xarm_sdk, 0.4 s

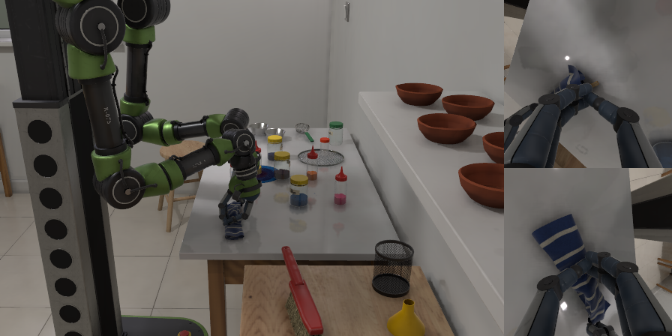R 338 -3 28, -42 1 -91, -90 16 41, 0, tips 0 -3 145, 12 5 147, -12 3 146. L 363 130 35, -14 -32 -94, 69 65 -32, 0, tips 0 2 143, 12 -3 146, -12 -3 146. Base. Camera 507 -1347 728, -7 93 -37, 100 7 -1
right.set_servo_cartesian([338.1, -3.0, 28.1, 155.5, -3.3, -98.4])
right.set_gripper_position(0)
right.move_thumb(0.0, -3.1, 144.8)
right.move_index(11.5, 4.6, 146.6)
right.move_middle(-11.5, 3.2, 146.2)
left.set_servo_cartesian([362.8, 129.7, 34.5, -161.0, 7.5, 136.1])
left.set_gripper_position(0)
left.move_thumb(0.0, 1.5, 143.3)
left.move_index(11.5, -2.7, 145.5)
left.move_middle(-11.5, -2.6, 145.7)
base.move(0.0, 0.0, 0.0)

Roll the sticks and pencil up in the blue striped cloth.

right.set_servo_cartesian([338.0, -3.0, 28.0, 155.5, -3.3, -98.4])
right.move_thumb(0.0, 0.6, 142.9)
right.move_index(11.5, 1.1, 144.6)
right.move_middle(-11.5, -0.4, 144.5)
left.set_servo_cartesian([363.2, 129.2, 28.9, -161.1, 7.4, 136.4])
left.move_thumb(0.0, -12.4, 135.4)
left.move_index(11.5, 9.3, 139.4)
left.move_middle(-11.5, 9.3, 139.9)
base.move(0.0, -0.1, 0.0)
